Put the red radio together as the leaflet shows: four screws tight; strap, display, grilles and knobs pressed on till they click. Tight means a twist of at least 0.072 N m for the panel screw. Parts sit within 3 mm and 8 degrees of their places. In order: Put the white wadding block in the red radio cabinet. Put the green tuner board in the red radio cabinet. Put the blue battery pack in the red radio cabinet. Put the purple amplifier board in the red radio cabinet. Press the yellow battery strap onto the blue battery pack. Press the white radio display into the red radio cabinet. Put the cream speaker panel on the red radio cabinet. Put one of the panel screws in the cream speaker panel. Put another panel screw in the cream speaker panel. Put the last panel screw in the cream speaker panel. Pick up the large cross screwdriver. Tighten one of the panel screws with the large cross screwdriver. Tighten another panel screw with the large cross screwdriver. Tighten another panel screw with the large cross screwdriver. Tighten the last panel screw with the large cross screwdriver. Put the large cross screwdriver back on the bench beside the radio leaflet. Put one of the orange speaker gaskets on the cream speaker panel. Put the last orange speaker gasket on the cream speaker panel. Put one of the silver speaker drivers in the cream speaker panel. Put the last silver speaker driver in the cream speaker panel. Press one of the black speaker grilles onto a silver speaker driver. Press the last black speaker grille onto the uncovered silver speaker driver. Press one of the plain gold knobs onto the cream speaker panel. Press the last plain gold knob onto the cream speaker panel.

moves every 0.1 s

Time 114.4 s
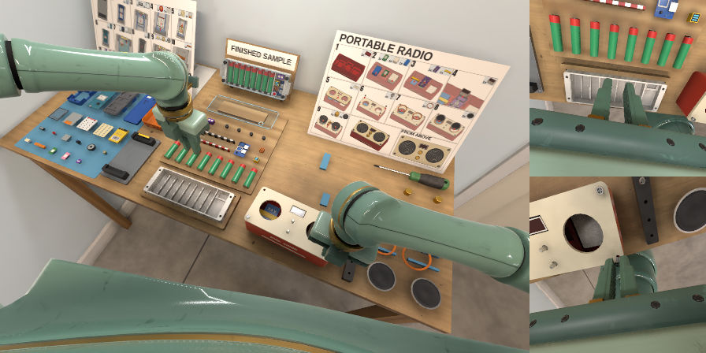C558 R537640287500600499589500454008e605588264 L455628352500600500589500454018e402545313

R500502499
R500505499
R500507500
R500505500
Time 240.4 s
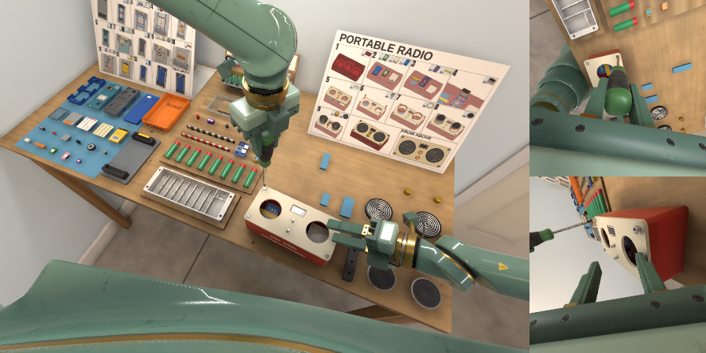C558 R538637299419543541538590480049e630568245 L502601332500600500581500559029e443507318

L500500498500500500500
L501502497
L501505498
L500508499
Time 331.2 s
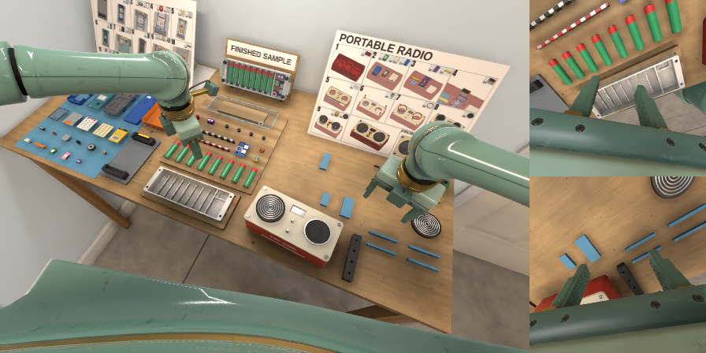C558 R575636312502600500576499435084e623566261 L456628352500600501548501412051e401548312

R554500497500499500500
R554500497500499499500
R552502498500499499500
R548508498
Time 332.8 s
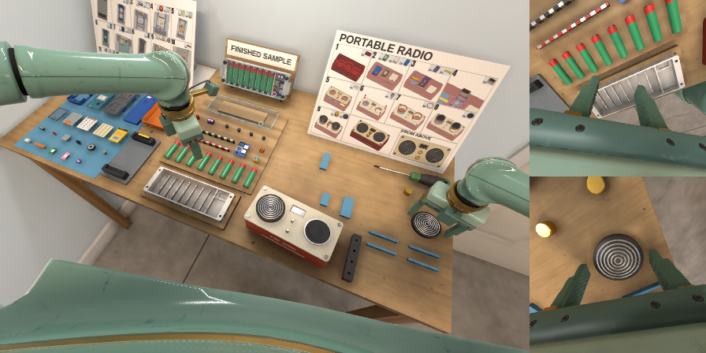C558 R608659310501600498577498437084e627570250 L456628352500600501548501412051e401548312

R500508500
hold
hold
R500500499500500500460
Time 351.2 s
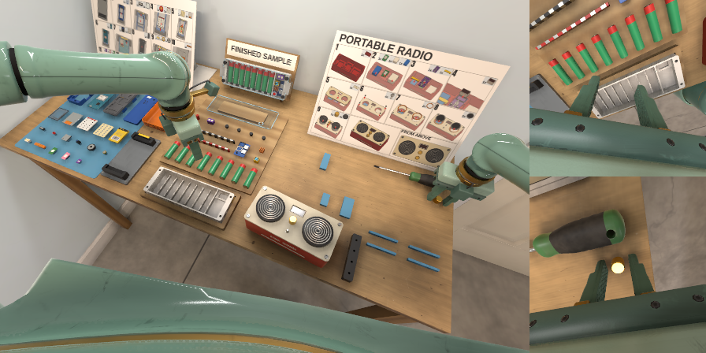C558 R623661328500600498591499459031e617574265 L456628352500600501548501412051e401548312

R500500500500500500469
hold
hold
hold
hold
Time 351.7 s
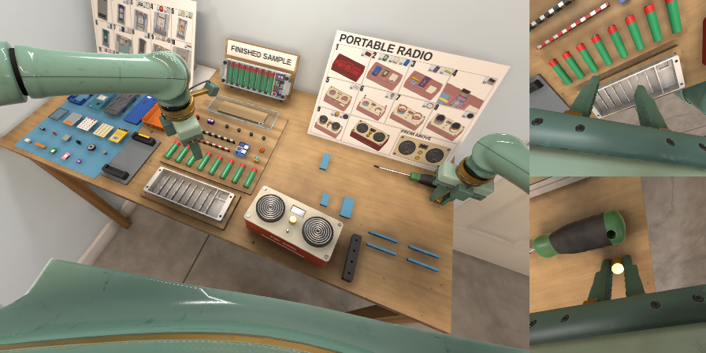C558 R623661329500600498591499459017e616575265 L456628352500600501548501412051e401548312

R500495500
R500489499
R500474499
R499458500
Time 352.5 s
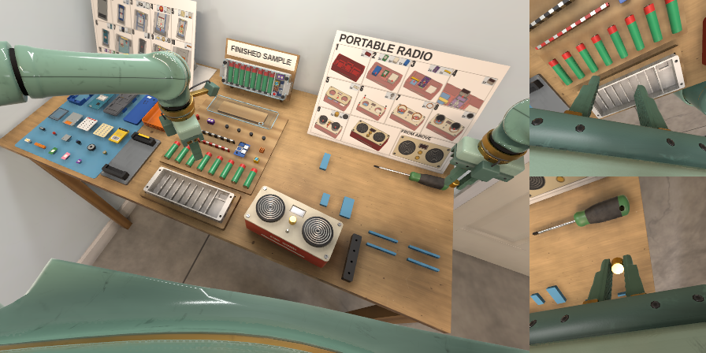C558 R615636327501600499591498458017e626564259 L456628352500600501548501412051e401548312

R451491487
R448496487499501501500
R447499486
R447500486500501501500
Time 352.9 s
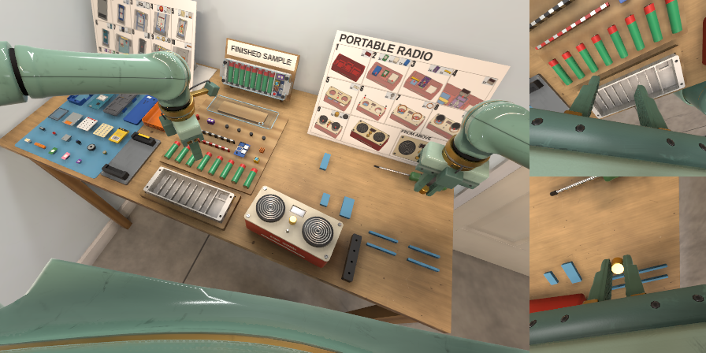C558 R593634321501600499590498457017e626564259 L456628352500600501548501412051e401548312

R446500485
R447500486499501501500
R447500486
R447500486499501500500
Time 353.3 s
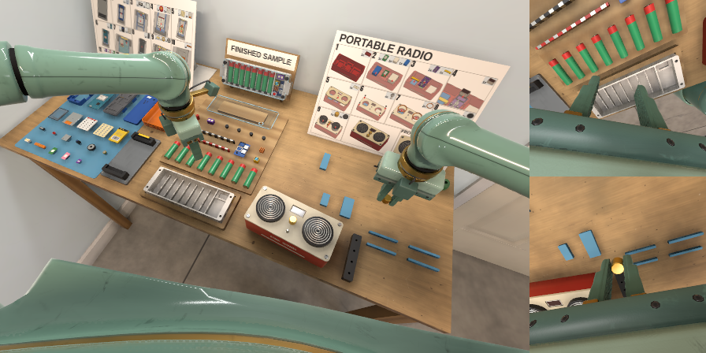C558 R570634315501600498590498456017e621567265 L456628352500600501548501412051e401548312

R448500486500502500500
R448499486
R447499486500501501500
R448499486
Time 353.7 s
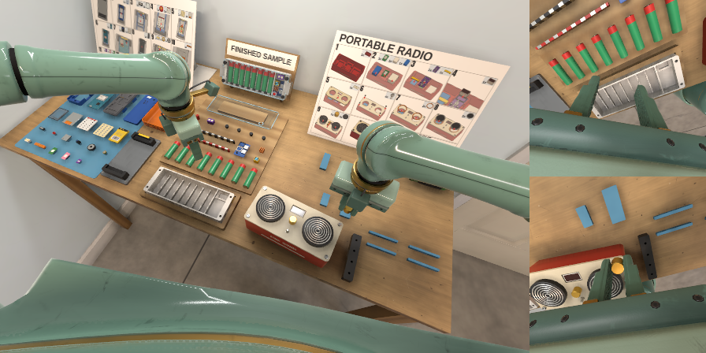C558 R547634310501600499589499454017e611571275 L456628352500600501548501412051e401548312

R449500486499501500500
R448500485499501500500
R448499486500501501500
R451501487500501501500
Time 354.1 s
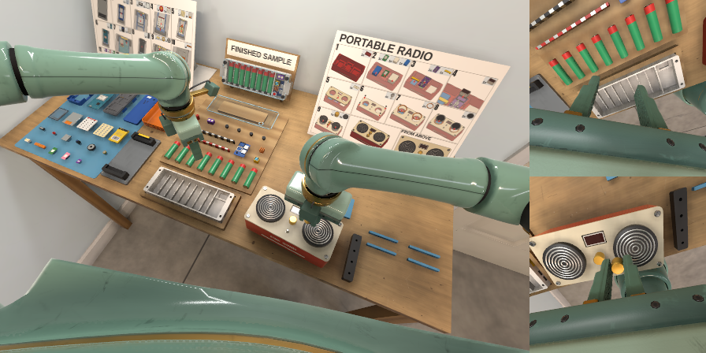C558 R524634304501600498588498452017e595574285 L456628352500600501548501412051e401548312

R464509490
R478516494
R491512497
hold
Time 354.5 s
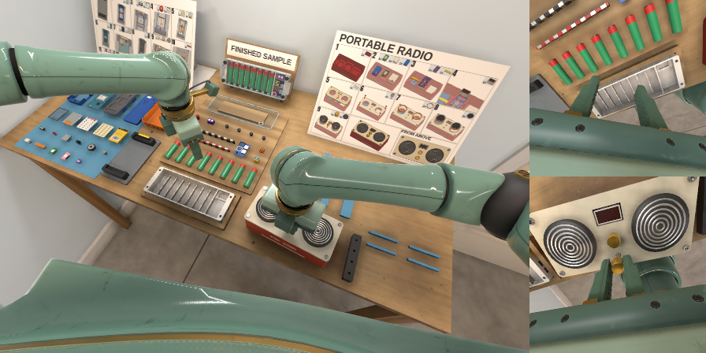C558 R516639302501600498588498452017e585578287 L456628352500600501548501412051e401548312

hold
hold
hold
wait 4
R500502499501500499500
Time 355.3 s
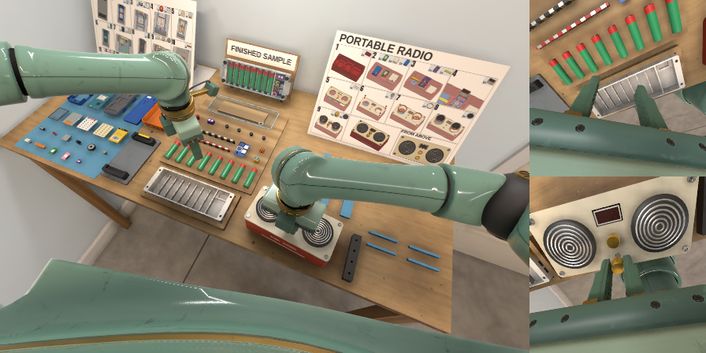C558 R516639302501600498588499452017e586578287 L456628352500600501548501412051e401548312

R500504499503500499500
R500507499502500499500
R500510499
R500511500
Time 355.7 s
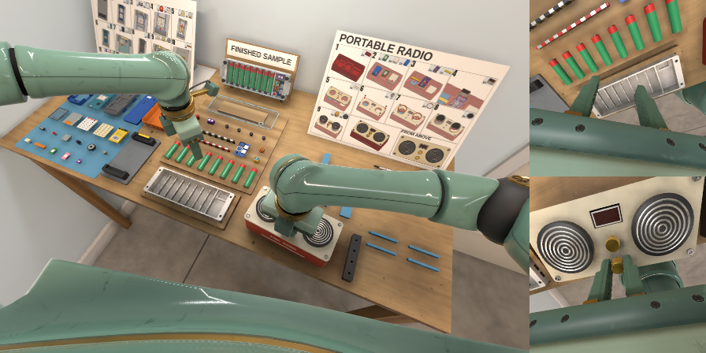C558 R516643301502600500588498452017e585579286 L456628352500600501548501412051e401548312

R500510500
R500506499
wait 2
R500504499
R500505499
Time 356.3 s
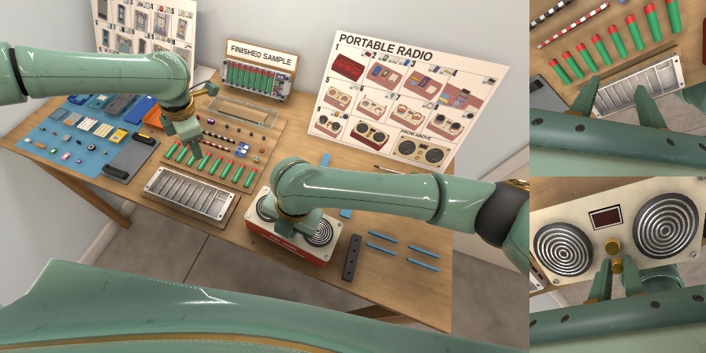C558 R516645302502600500588499452017e584581285 L456628352500600501548501412051e401548312

hold
hold
R500501499
R500498499
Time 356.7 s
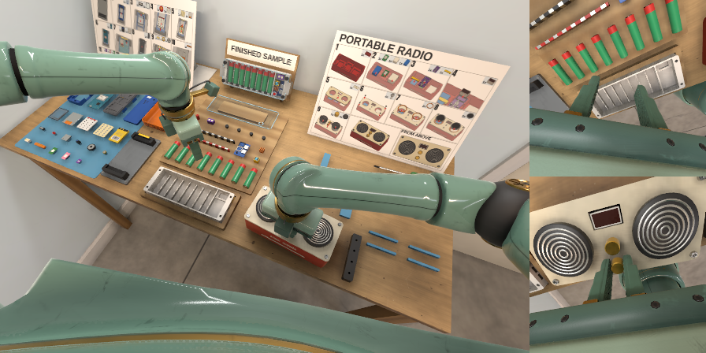C558 R516644301502600500588499452017e585580285 L456628352500600501548501412051e401548312

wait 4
R500499500
hold
R500500500
R501502500
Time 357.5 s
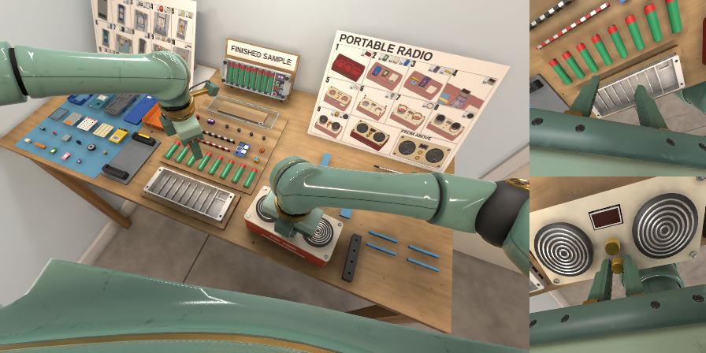C558 R516644302502600500588498452017e585580285 L456628352500600501548501412051e401548312

hold
hold
hold
R500501500500501500514
R500501500500501500506
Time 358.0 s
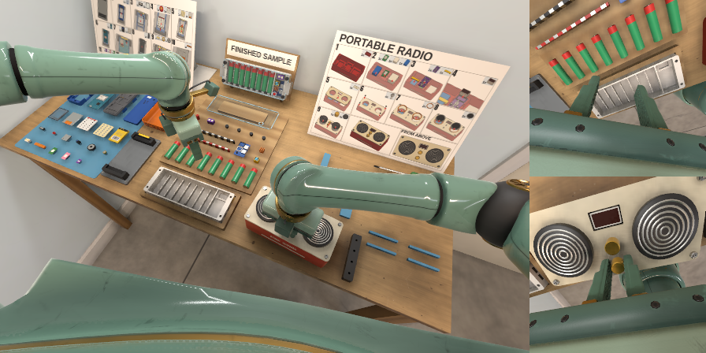C558 R516645302502600500587499451030e585580285 L456628352500600501548501412051e401548312

hold
hold
R500492499
R500480499e502492505
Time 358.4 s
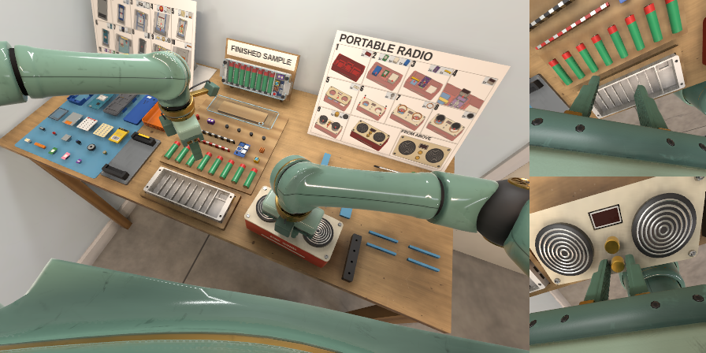C558 R516642301502600500587499451023e585580285 L456628352500600501548501412051e401548312

R506471498e508486507
R515467495e516480506
R525469491500499499500e526479501
R535475487
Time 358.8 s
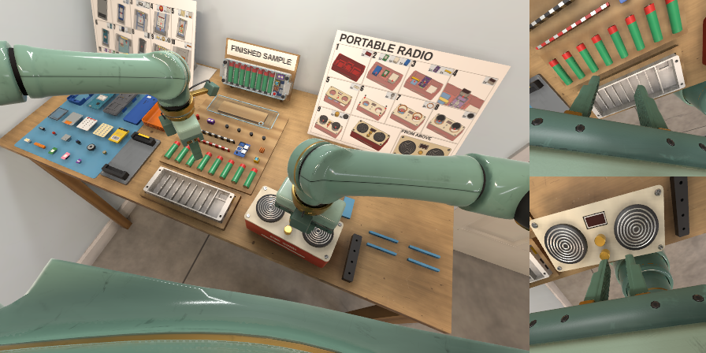C558 R524629299502600501588499452023e592572287 L456628352500600501548501412051e401547312

R541480485
R543481485500500500500
R539483486
R531487488
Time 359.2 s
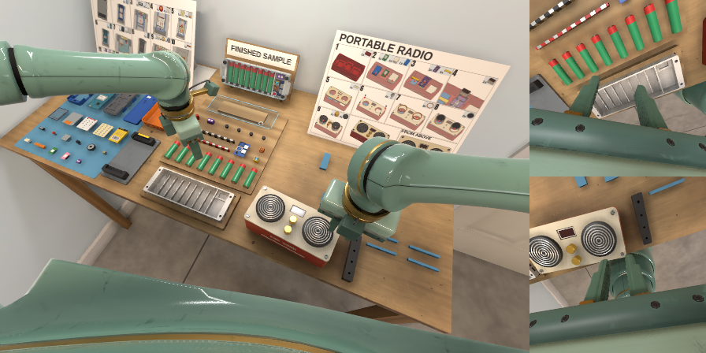C558 R541621293501600501588500452023e609565279 L456628352500600501548501412051e401548312

R520491492
R509496497
hold
hold
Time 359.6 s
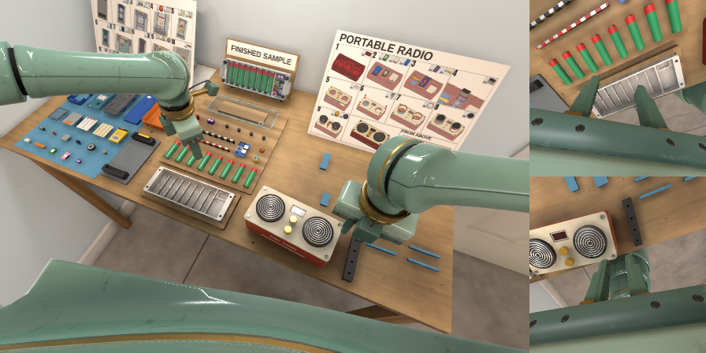C558 R544619291501600501588499452023e614562276 L456628352500600501548501412051e401548312

hold
hold
hold
hold
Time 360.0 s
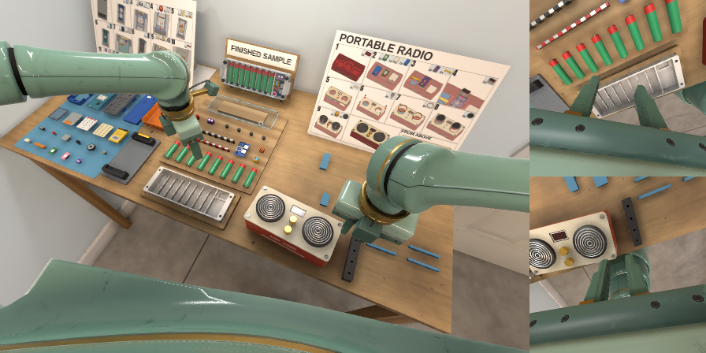C558 R544619291502600501588499452023e614562276 L456628352500600501548501412051e401548312

hold
hold
hold
hold
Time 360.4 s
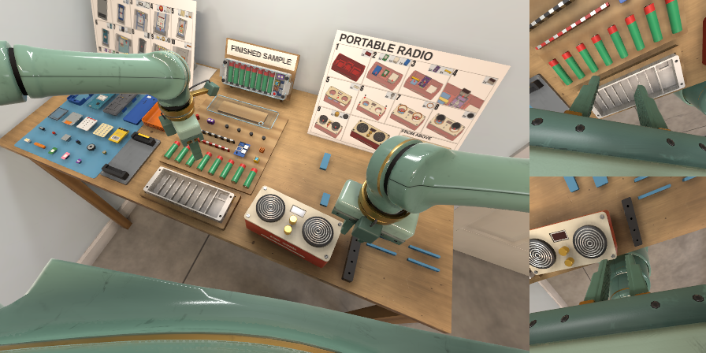C558 R544619291502600501588499452023e614562276 L456628352500600501548501412051e401548312

done
